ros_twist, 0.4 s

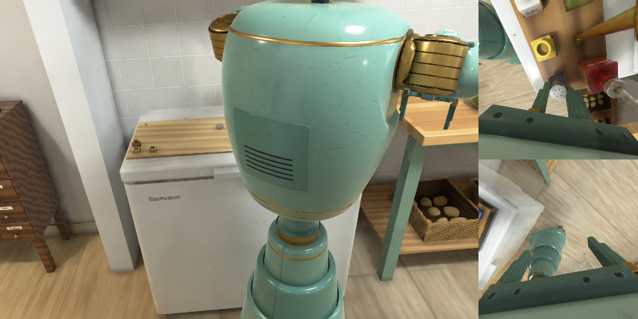R 354 -210 199, 0 0 -100, 0 -100 0, 110. L 468 40 84, 0 0 -100, 99 16 0, 31. Base. Camera -722 -341 673, 68 51 -52, 58 -81 -4

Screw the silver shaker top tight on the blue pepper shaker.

right_twist: {linear: {x: 0.000, y: 0.000, z: 0.000}, angular: {x: 0.00, y: 0.00, z: 0.00}}
right_gripper: {position: 0.110}
left_twist: {linear: {x: 0.000, y: 0.001, z: 0.000}, angular: {x: 0.00, y: 0.00, z: -0.79}}
left_gripper: {position: 0.021}
cmd_vel: {linear: {x: 0.000, y: 0.000}, angular: {z: 0.000}}
